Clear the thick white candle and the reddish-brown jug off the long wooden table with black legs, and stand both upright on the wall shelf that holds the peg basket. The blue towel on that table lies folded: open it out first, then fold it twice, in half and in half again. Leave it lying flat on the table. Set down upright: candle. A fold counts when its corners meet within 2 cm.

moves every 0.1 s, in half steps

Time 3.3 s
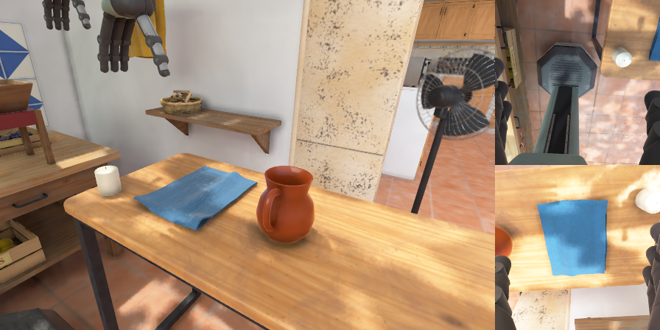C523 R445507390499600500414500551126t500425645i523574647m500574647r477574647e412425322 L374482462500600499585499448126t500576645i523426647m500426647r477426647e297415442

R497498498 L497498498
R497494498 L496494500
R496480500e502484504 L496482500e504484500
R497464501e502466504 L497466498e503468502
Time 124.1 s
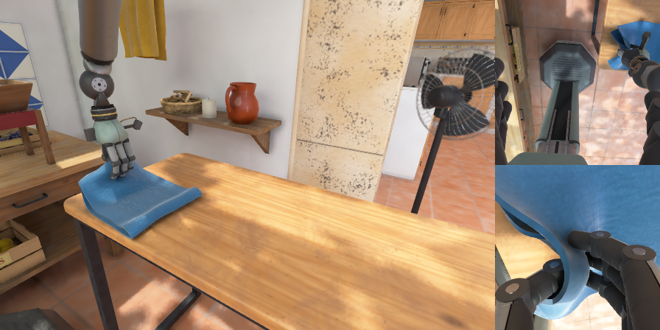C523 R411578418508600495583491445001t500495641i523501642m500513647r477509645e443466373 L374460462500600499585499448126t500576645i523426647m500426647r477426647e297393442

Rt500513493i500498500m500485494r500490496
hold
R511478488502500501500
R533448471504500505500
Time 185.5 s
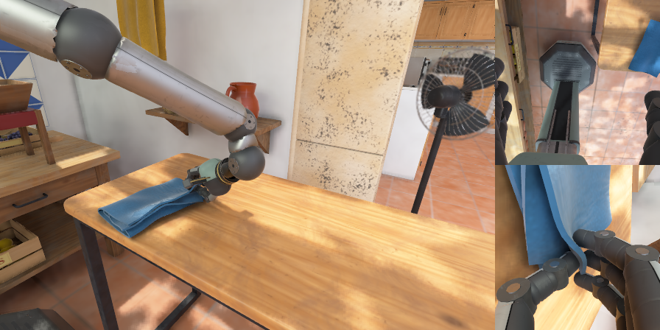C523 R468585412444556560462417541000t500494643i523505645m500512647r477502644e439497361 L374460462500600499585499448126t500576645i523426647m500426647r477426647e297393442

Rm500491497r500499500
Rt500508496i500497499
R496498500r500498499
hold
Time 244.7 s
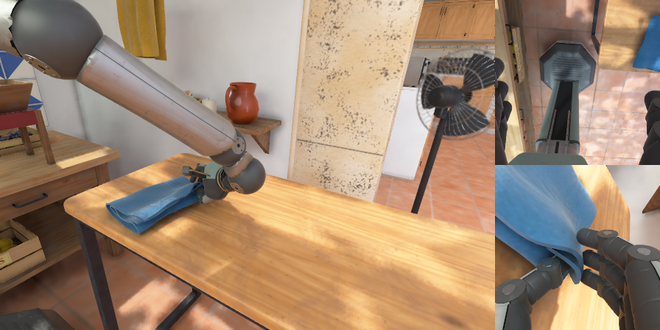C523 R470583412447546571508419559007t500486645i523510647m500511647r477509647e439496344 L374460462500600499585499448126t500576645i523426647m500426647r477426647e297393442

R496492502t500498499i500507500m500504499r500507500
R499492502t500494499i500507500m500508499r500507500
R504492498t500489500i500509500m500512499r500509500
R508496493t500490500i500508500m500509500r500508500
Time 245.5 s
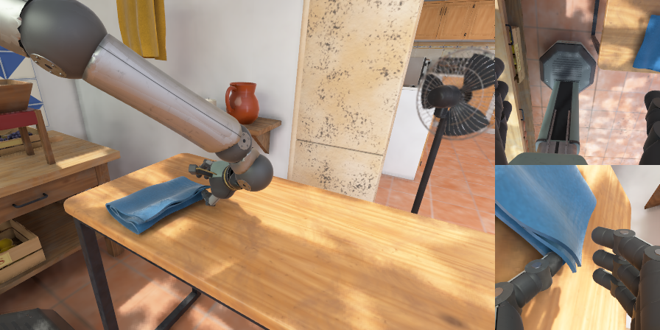C523 R475582410449550570507421561028t500476645i523522647m500522646r477522647e439496347 L374460462500600499585499448126t500576645i523426647m500426647r477426647e297393442

R523488488485506482500
R520488489483506481500
R510492490489504487500
R502496497
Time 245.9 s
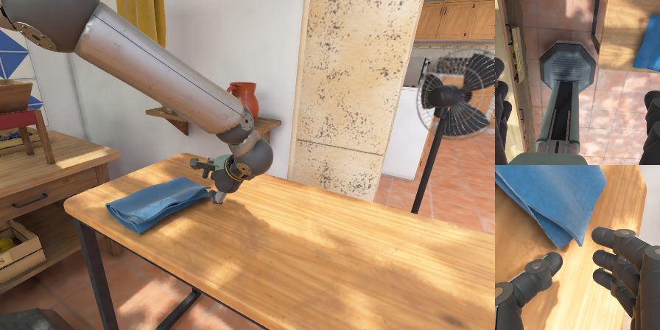C523 R479581408457561567501426567028t500476645i523522647m500522646r477522647e442488341 L374460462500600499585499448126t500576645i523426647m500426647r477426647e297393442

hold
hold
hold
R496486502494490490500
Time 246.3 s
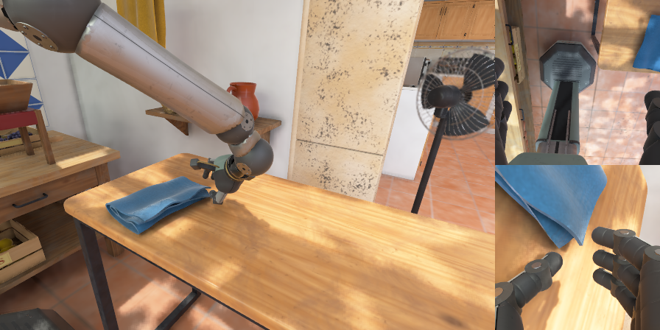C523 R479581408457562566499427568028t500476645i523522647m500522646r477522647e442488341 L375460462500600499585499448126t500576645i523426647m500426647r477426647e297393442

R497474505486482480500
R496470507483480474500
R494472506483478474500
R495472504482478476500
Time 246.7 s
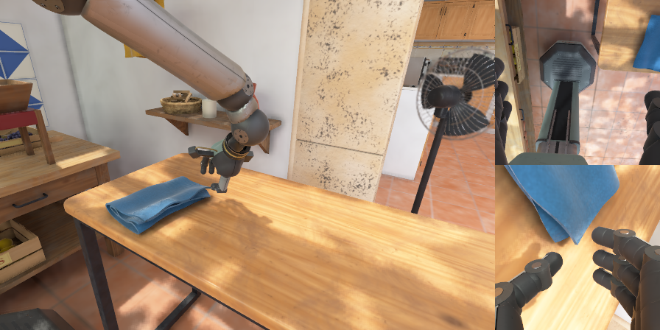C523 R479576410461576552475437574028t500476645i523522647m500522646r477522647e444477342 L374460462500600499585499448126t500576645i523426647m500426647r477426647e297393442

R497472505482478476500
R497474505485478475500
R496474507485480478500
R496482502490488485500
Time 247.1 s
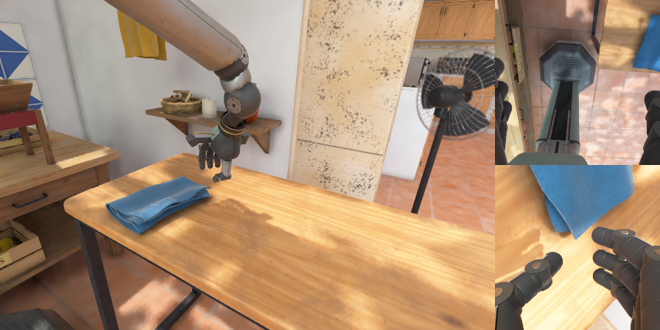C523 R479571411468587538455451575028t500476644i523522647m500522646r477522647e445468344 L374460462500600499585499448126t500576645i523426647m500426647r477426647e297393442

hold
R497498498498498499500
hold
hold
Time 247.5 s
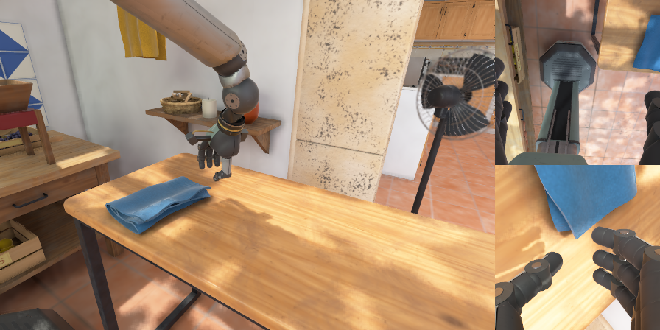C523 R479571411469588536453453575028t500476644i523522647m500522646r477522647e445467345 L374460462500600499585499448126t500576645i523426647m500426647r477426647e297393442

R493508496514498508500t500499501i500501500r500501500
R489520491528496516500
R488528484531496518500t500499500
R487528486534496517500
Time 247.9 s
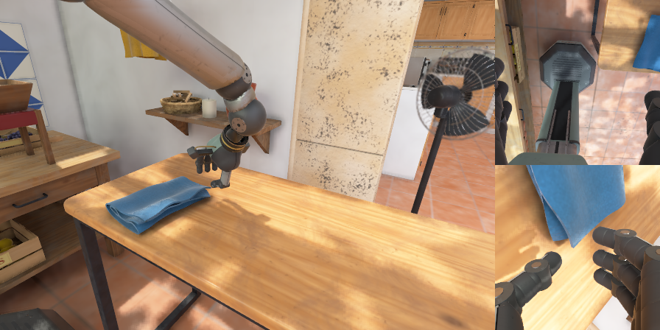C523 R477576409458576550457435563029t500476645i523523647m500522646r477523647e445473344 L374460462500600499585499448126t500576645i523426647m500426647r477426647e297393442

R486526488534496517500
R485524489532496516500
R484522491530496515500
R482520494529496514500
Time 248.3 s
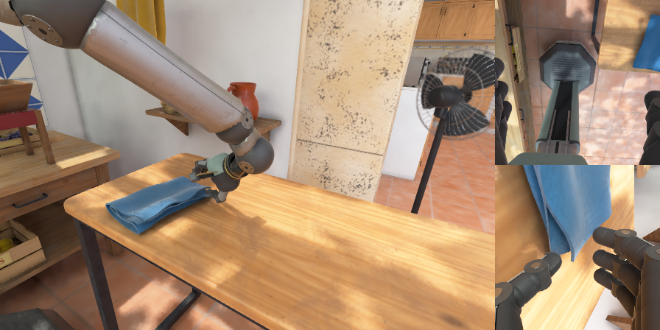C523 R475581408448557564465418545029t500475645i523523647m500522646r477523647e442486344 L374460462500600499585499448126t500576645i523426647m500426647r477426647e297393442

R478514501521498512500
R473506510512500507500
R472498516507500504500
R472496516505500503500
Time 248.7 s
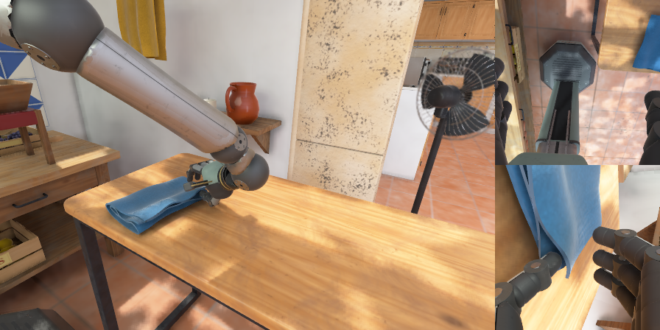C523 R470582410444548568469412537029t500475645i523523647m500522646r477523647e440494344 L374460462500600499585499448126t500576645i523426647m500426647r477426647e297393442

R472496512503500502500
R475494504503502502500
R477490496
R475490490500500500500
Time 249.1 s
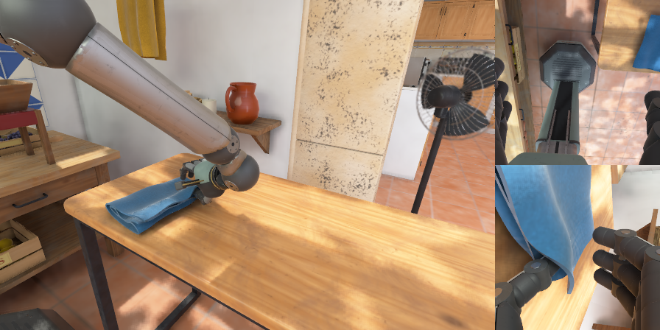C523 R465581410444546569471411535029t500475645i523523647m500522646r477523647e440492339 L374460462500600499585499448126t500576645i523426647m500426647r477426647e297393442

R475490483
R477490480
R477492475
R479492476
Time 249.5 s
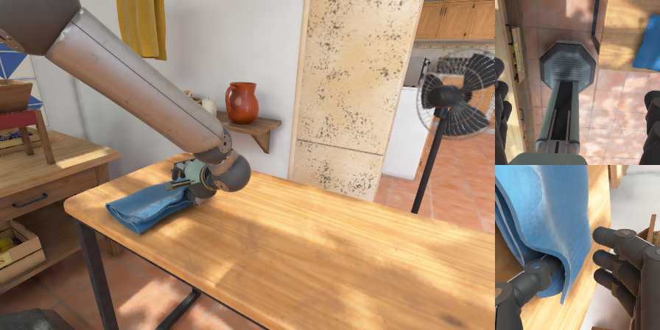C523 R461580406444546569471411536029t500475645i523523647m500522646r477523647e440488332 L374460462500600499585499448126t500576645i523426647m500426647r477426647e297393442

R486494485
hold
hold
hold
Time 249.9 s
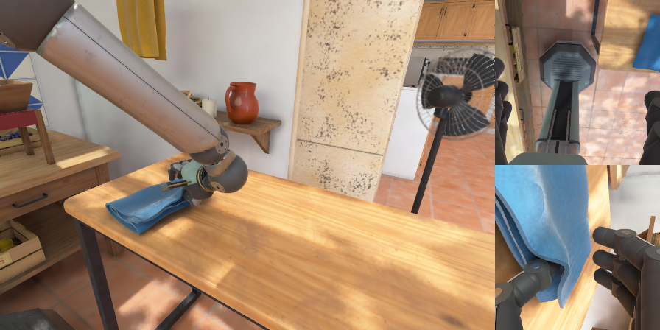C523 R460579405444546569471411536029t500475645i523523647m500522646r477523647e440487330 L374460462500600499585499448126t500576645i523426647m500426647r477426647e297393442

hold
hold
R498500496t500501500i500498500m500499500r500498500
R499502497i500499500m500500501
R499504497t500504499i500498499m500499500r500497499
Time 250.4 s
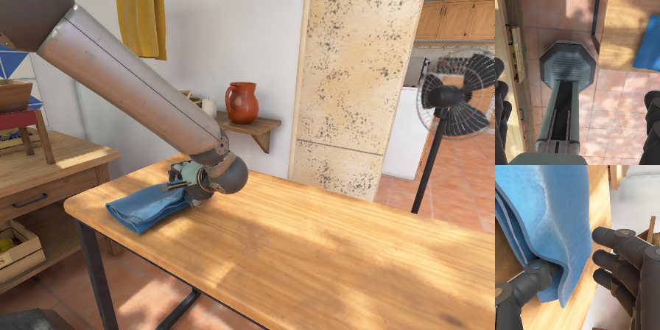C523 R460580405444546569471411536029t500476645i523522647m500522646r477522647e440488330 L374460462500600499585499448126t500576645i523426647m500426647r477426647e297393442

R499504497t500502500i500498500m500498500r500497500
R499502497t500504500i500495500m500495500r500495500
R499502497t500505500i500494500m500494500
R498504496t500504500i500496500r500495500
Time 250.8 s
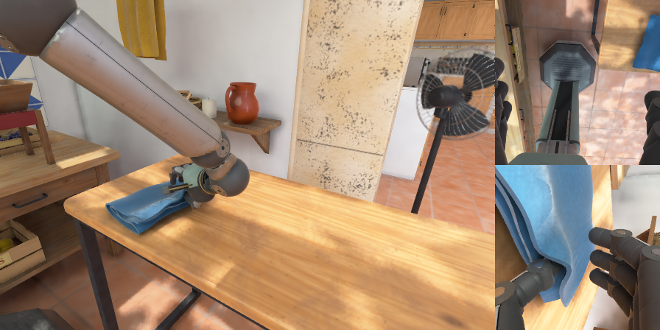C523 R460581404444546569471411536022t500479644i523518646m500519647r477518647e439489331 L374460462500600499585499448126t500576645i523426647m500426647r477426647e297393442

R498504496t500504500i500495500m500495500r500495500
R498502499t500504500i500496500m500495500r500495500
R498500499i500496500m500495500r500495500
Rt500504501i500495500m500495500r500495500
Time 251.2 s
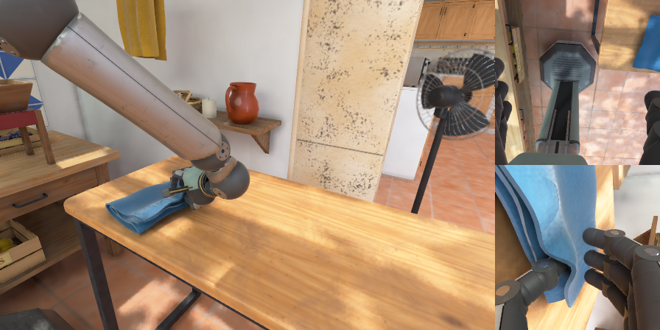C523 R461582404444546569471411536013t500483644i523514646m500514647r477513647e439490332 L374460462500600499585499448126t500576645i523426647m500426647r477426647e297393442

R499498497t500504501i500496500m500495500r500495500
R500498496t500504500i500496500m500495500r500494500
R501500491t500505500i500495500m500495500r500494500
R503502488t500505500i500495500m500495500r500494500
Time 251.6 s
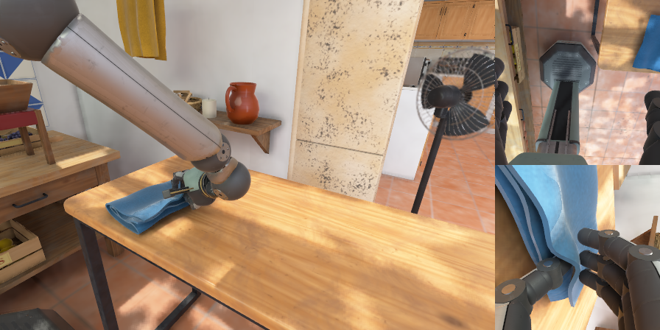C523 R461582403444546569471411536003t500487645i523509646m500508647r477506647e439490332 L374460462500600499585499448126t500576645i523426647m500426647r477426647e297393442

R503502488t500505500i500495500m500495500r500494500
R500500488t500506499i500495500m500494499
R500500488t500508499i500495500m500492499
Rt500504498i500499500m500496498r500498499
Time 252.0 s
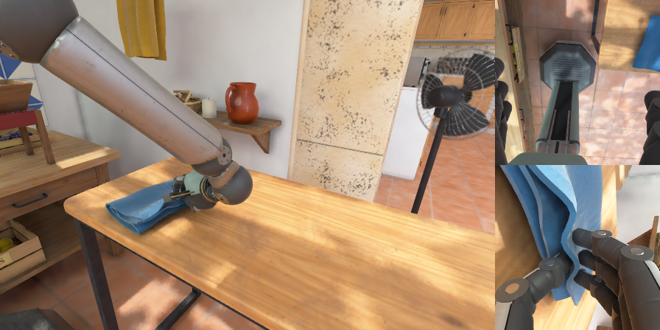C523 R462583401444546569471411536002t500488646i523504647m500508648r477502647e439491332 L374460462500600499585499448126t500576645i523426647m500426647r477426647e297393442

Rt500508497i500499499m500494498r500496499
Rt500511496i500498499m500492497r500496498
R498496499
Rt500510496
hold
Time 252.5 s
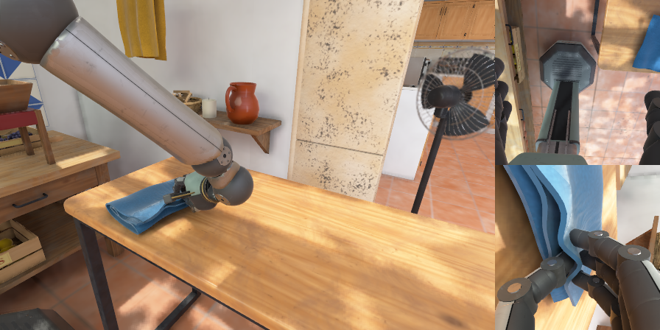C523 R462583400444546569471411536002t500489647i523501646m500508649r477499646e439491332 L374460462500600499585499448126t500576645i523426647m500426647r477426647e297393442

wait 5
R495496501m500492497
R494492503t500507497i500501500m500493497r500501500
R494490503t500502498i500506501m500498498r500507501
R495492501t500504499i500505501m500497498r500506501
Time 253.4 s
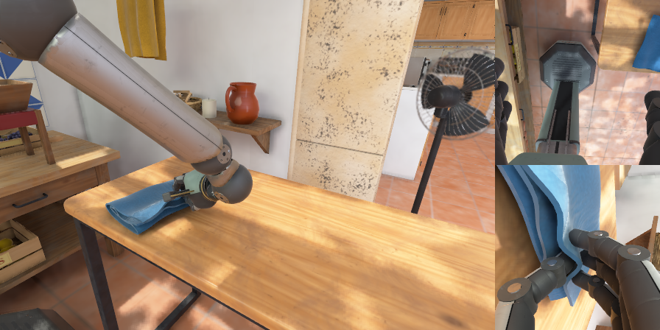C523 R462582401444546569471411536002t500489646i523502646m500509648r477500646e439490331 L374460462500600499585499448126t500576645i523426647m500426647r477426647e297393442

R495494501t500500498i500507501m500500498r500509500
R495492501t500502498i500503500m500497498r500504500
R486490496t500499498i500505500m500500498r500506500
R477490491t500495499i500507500m500504498r500507500
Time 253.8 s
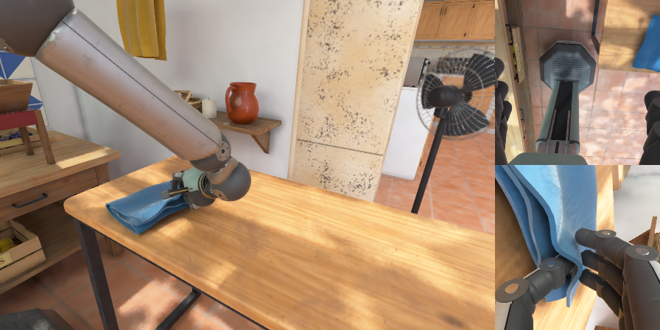C523 R461581401444546569471411536003t500489645i523507647m500510647r477507646e439488329 L374460462500600499585499448126t500576645i523426647m500426647r477426647e297393442

R472490484t500490499i500510500m500509498r500510500
R470492480t500487499i500510500m500512499r500510500
R471494478t500491500m500508501
R472496477t500496500
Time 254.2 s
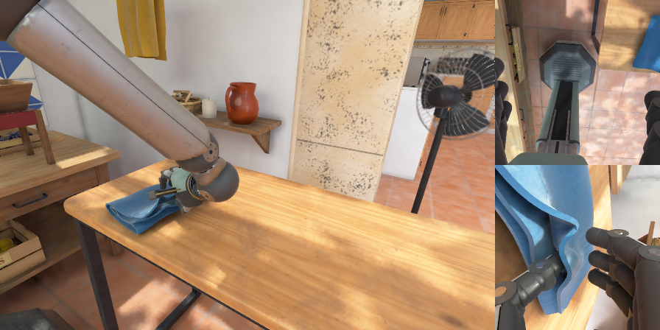C523 R455580397444546569471411536023t500479644i523518646m500519645r477518647e438485323 L374460462500600499585499448126t500576645i523426647m500426647r477426647e297393442

R471496474t500499501i500502500r500502500
R471496474
R469498473
R472498472
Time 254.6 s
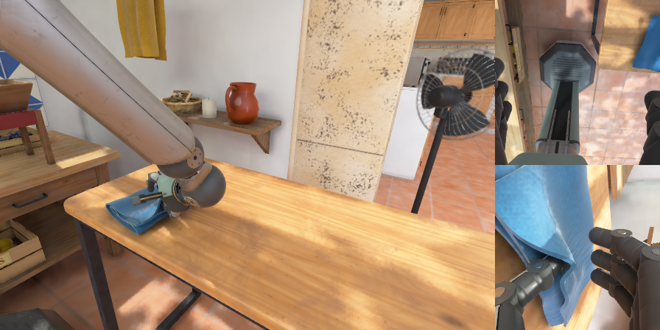C523 R449580392444546569471411536025t500478645i523520647m500520646r477520647e437481318 L374460462500600499585499448126t500576645i523426647m500426647r477426647e297393442

R472500472
R472500472
R472500472
R476500474
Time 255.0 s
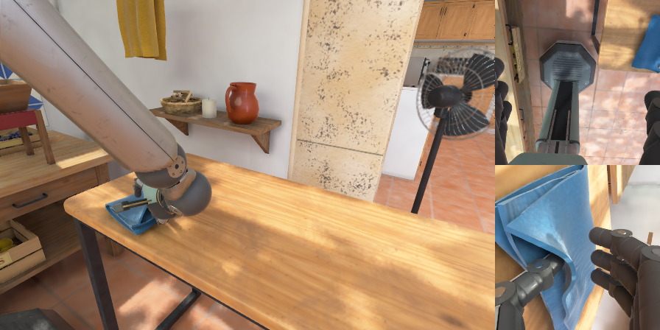C523 R444580386445546569471411536025t500478645i523520647m500520646r477520647e436478314 L374460462500600499585499448126t500576645i523426647m500426647r477426647e297393442

R484500484
hold
hold
hold
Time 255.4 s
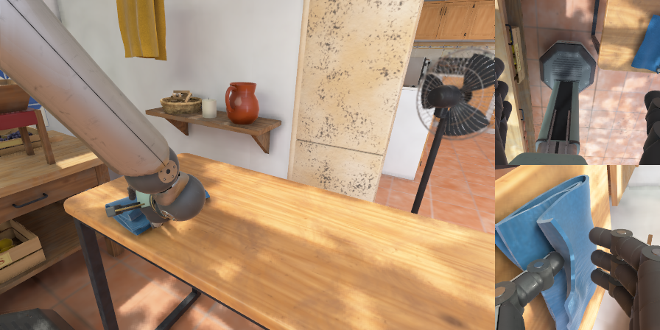C523 R442580384444546569471411536025t500478645i523520647m500520646r477520647e435477313 L374460462500600499585499448126t500576645i523426647m500426647r477426647e297393442

hold
hold
R497496501490498490500t500498500i500502500m500501500r500502500
R495494501480496479500t500497500i500503500m500503500r500503500
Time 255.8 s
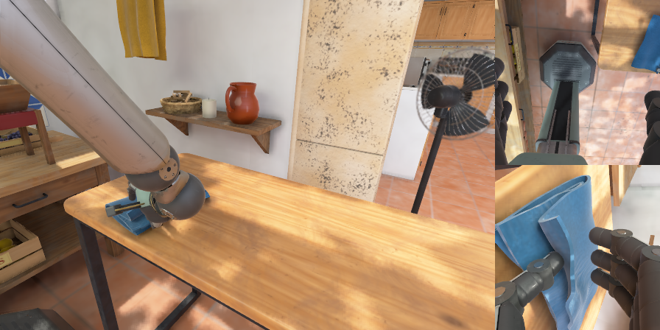C523 R442580384445550568468413538025t500478645i523520647m500520646r477520647e435476313 L375460462500600499585499448126t500576645i523426647m500426647r477426647e297393442

R493492500475494476500i500503500
R493494500475494476500m500502500
R496494500475494476500
R496494500473494475500
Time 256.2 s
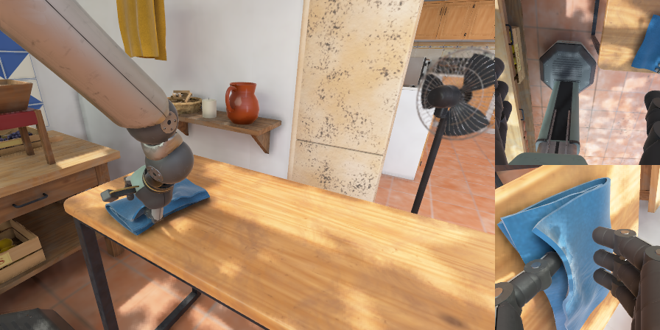C523 R442580384454570555452429551030t500475645i523523647m500523647r477522647e434468309 L374460462500600499585499448126t500576645i523426647m500426647r477426647e297393442

R495494501475494476500
R493496500476494474500
R492496502476496474500
R492496502475496476500
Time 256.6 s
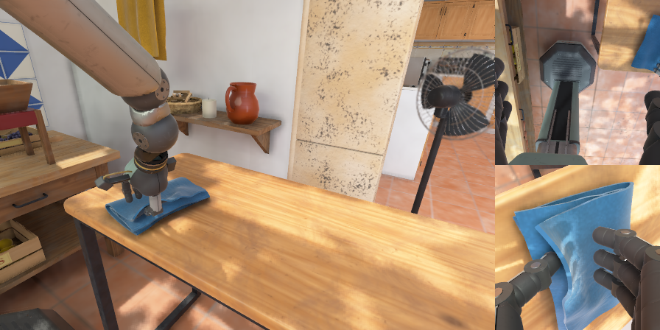C523 R441580384467586539438449560030t500475645i523523647m500523647r477523647e434465308 L374460462500600499585499448126t500576645i523426647m500426647r477426647e297393442

R494498503475494476500
R494500503475494476500
R492500502476496474500
R492500502476496474500
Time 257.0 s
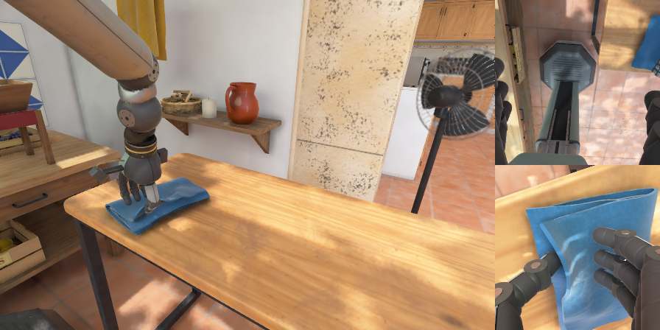C523 R440580384483596521428473565030t500475645i523523647m500523647r477523647e435467310 L374460462500600499585499448126t500576645i523426647m500426647r477426647e297393442

R491502504475494476500
R491502504475494476500
R492504502473496475500
R491504504476496474500
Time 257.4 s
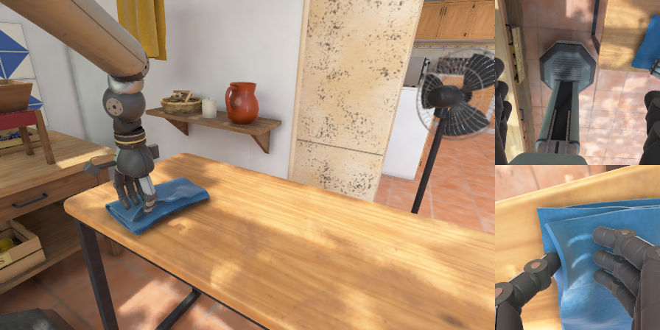C523 R440582384501600502424499564030t500475645i523523647m500523647r477523647e438474318 L374460462500600499585499448126t500576645i523426647m500426647r477426647e297393442

R491504504476494474500e516548565
R492504502476494477500e515544566
R494500503486496485500
R496500500494500494500
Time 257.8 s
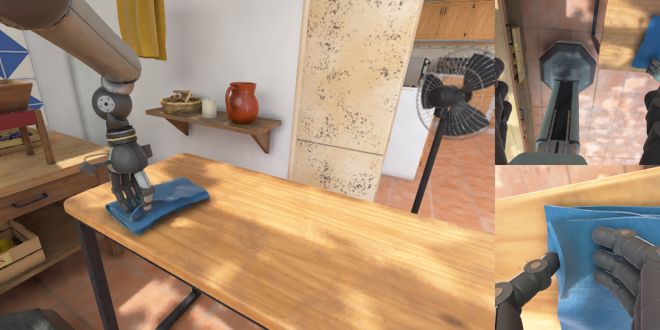C523 R439583384517598488423521560030t500475645i523523647m500523647r477523647e440482329 L374460462500600499585499448126t500576645i523426647m500426647r477426647e297393442

hold
hold
hold
R497498501
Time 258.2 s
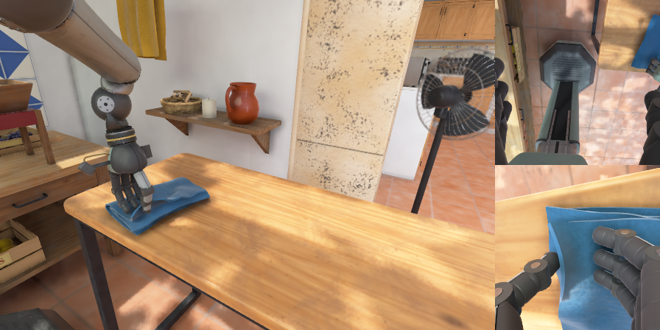C523 R439583384517598487423521560030t500475645i523523647m500523647r477523647e441483329 L374460462500600499585499448126t500576645i523426647m500426647r477426647e297393442

R501500498
R505504491
R508508486
R511508485
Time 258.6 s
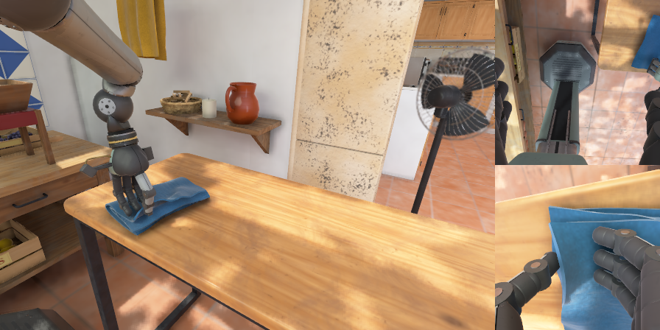C523 R440584383517598487423521560030t500475645i523523647m500523647r477523647e440482328 L374460462500600499585499448126t500576645i523426647m500426647r477426647e297393442

R511504485
R511500485
R511500485
R511500485
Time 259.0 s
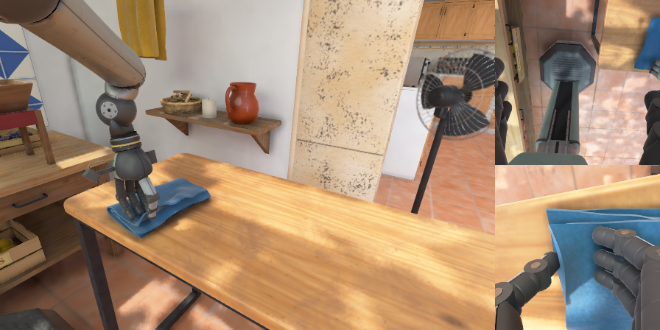C523 R443585380517598487423521560031t500475645i523523647m500523647r477523647e440481325 L374460462500600499585499448126t500576645i523426647m500426647r477426647e297393442

R511500485
R511500485
R509500489
hold
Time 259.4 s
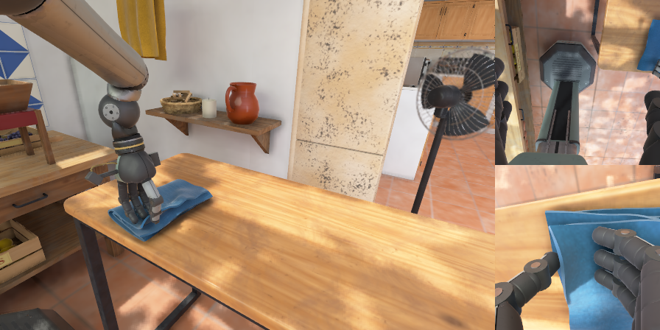C523 R446585377517598487423521560031t500475645i523523646m500523647r477524647e439479323 L374460462500600499585499448126t500576645i523426647m500426647r477426647e297393442

R499500497m500499500
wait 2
Ri500501500
Rr500499500
hold
R498498499i500502501m500501500
R504486498498494499500t500497500i500505501m500503500r500502500
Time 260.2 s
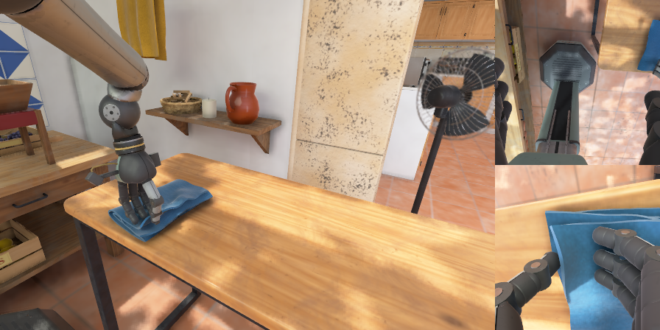C523 R446585377517598487423521560031t500475645i523523647m500523647r477524647e439479323 L374460462500600499585499448126t500576645i523426647m500426647r477426647e298393442

R511468497499484497500m500504500
R517462494501482498500i500503500r500503500
R522466490500486500500m500501500r500502500
R525482489500492500500i500499499r500501500
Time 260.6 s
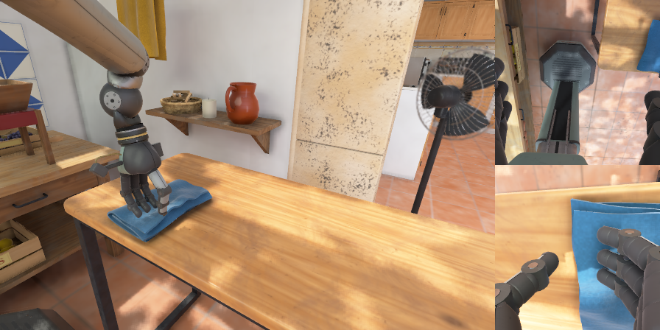C523 R451578376519598489417522551037t500472645i523527647m500526647r477526647e439475319 L374460462500600499585499448126t500576645i523426647m500426647r477426647e297393442

R525500489
R518514489
R509520492
R503520495
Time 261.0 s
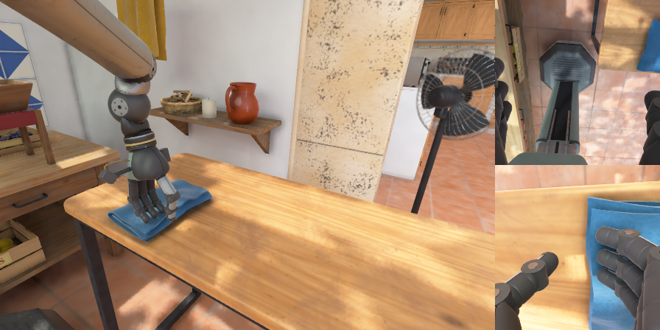C523 R455582374519598489416522550036t500472645i523526646m500526647r477526647e438474318 L374460462500600499585499448126t500576645i523426647m500426647r477426647e297393442

R498518496
R499516497
R499516497
R499510497
